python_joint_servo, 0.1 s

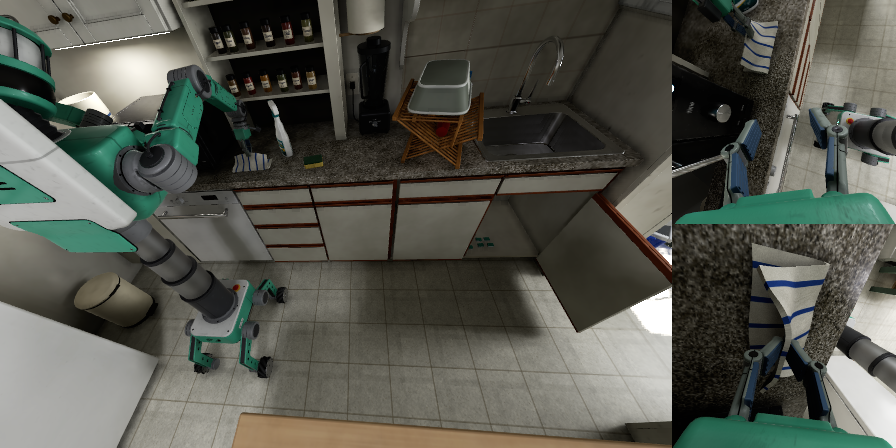R joints 110 -10 0 60 7 -64 96, 593 -195 942, -25 0 -97, -97 1 25, 4. L joints 113 36 72 137 70 49 -136, 376 48 1104, 32 -49 -81, -91 -41 -10, 60. Torso joints 405. Base. Camera -465 -813 1581, 65 14 -75, 8 -99 -12
right.servo_j([1.922, -0.168, -0.004, 1.054, 0.114, -1.111, 1.667])
right.gripper.move(0.004)
left.servo_j([1.974, 0.630, 1.259, 2.398, 1.226, 0.858, -2.369])
left.gripper.move(0.060)
torso.move(0.405)
base.move(0.000, 0.000, 0.000)

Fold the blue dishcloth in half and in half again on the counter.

right.servo_j([1.887, -0.171, -0.009, 0.999, 0.109, -1.142, 1.668])
right.gripper.move(0.000)
left.servo_j([1.973, 0.630, 1.259, 2.397, 1.227, 0.858, -2.370])
